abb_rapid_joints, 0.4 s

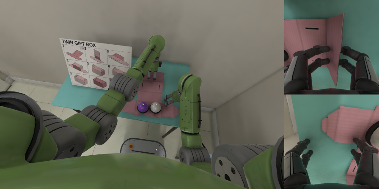R joints -7 -32 60 87 122 143 32, 410 -166 844, 8 -2 -100, -15 99 -3, 112, tips 18 -64 147, 18 64 147, -18 64 147, -18 -64 147. L joints -20 31 42 22 47 -126 -115, 580 3 854, -12 0 -99, 99 0 -12, 6, tips 18 11 131, 18 -11 130, -18 -11 131, -18 11 131. Torso joints 690. Base. Camera 96 7 1517, 45 6 -89, 13 -99 0
T_ROB_R: MoveAbsJ [-6.8,-32.4,59.6,87.5,122.2,142.8,31.6], vmax, fine, tool0;
T_ROB_R: g_MoveTo 112.5;
T_ROB_R: Set_thumb [18.4,-64.5,146.9];
T_ROB_R: Set_index [18.4,64.0,147.2];
T_ROB_R: Set_middle [-18.4,63.6,146.8];
T_ROB_R: Set_ring [-18.4,-63.6,147.0];
T_ROB_L: MoveAbsJ [-20.2,30.8,42.0,21.8,47.2,-126.4,-114.6], vmax, fine, tool0;
T_ROB_L: g_MoveTo 6.2;
T_ROB_L: Set_thumb [18.4,11.1,131.1];
T_ROB_L: Set_index [18.4,-11.1,130.4];
T_ROB_L: Set_middle [-18.4,-11.3,131.0];
T_ROB_L: Set_ring [-18.4,11.4,130.9];
Set_torso [690.0];
Set_base [0.0,0.0,0.0];

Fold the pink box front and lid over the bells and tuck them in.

T_ROB_R: MoveAbsJ [-6.7,-31.4,57.4,87.6,123.7,140.8,33.0], vmax, fine, tool0;
T_ROB_R: g_MoveTo 112.6;
T_ROB_R: Set_thumb [18.4,-64.4,146.9];
T_ROB_R: Set_index [18.4,64.4,147.1];
T_ROB_R: Set_middle [-18.4,63.9,146.7];
T_ROB_R: Set_ring [-18.4,-63.9,147.0];
T_ROB_L: MoveAbsJ [-20.0,34.5,39.6,18.3,48.9,-127.7,-113.8], vmax, fine, tool0;
T_ROB_L: g_MoveTo 6.6;
T_ROB_L: Set_thumb [18.4,10.9,131.1];
T_ROB_L: Set_index [18.4,-11.7,131.1];
T_ROB_L: Set_middle [-18.4,-11.2,131.0];
T_ROB_L: Set_ring [-18.4,11.2,130.9];
Set_base [0.1,0.0,0.0];
